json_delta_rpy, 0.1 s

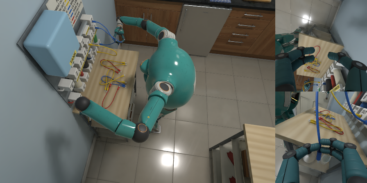R 451 -393 905, -9 93 -36, 92 22 32, 0, tips 0 -11 130, 12 5 132, -12 5 131. L 414 408 1131, 5 -17 -98, 97 25 0, 30, tips 0 25 129, 12 -23 130, -12 -23 131. Base. Camera 95 749 2109, 7 -48 -88, -99 -15 0

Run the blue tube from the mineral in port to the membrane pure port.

{"right": {"position": {"x": -3.1, "y": -1.7, "z": 7.8}, "rotation": {"roll": -0.1, "pitch": -2.9, "yaw": 2.6}}}
